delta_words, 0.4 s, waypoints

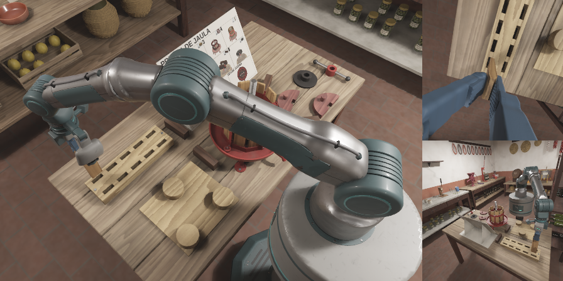R -385 811 500, 0 100 0, 75 0 -66, 11. Base. Camera 1029, 0 83 55, 100 1 0

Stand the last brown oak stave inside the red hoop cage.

R right 124 up 100 away 11 ccw 6 close 11 B500500500
